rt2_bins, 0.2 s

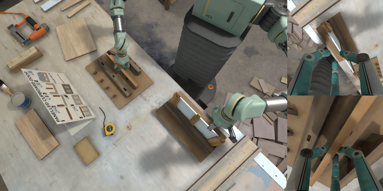R 448 -404 50, 16 -5 -99, -95 25 -17, 20, tips 0 -26 147, 12 8 147, -11 8 148. L 536 247 346, 0 1 -100, 96 -27 0, 30, tips 0 23 146, 20 -11 146, -20 -11 147. Base. Camera 832 103 1157, -25 -23 -94, -57 82 -4

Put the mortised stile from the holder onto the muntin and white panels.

0 128 129 128 128 128 128 249 128 128 128 127 127 128 130 127 128 128 128 128 128 128 128 202 128 128 128 128 128 128 128 128 128 128 128 128
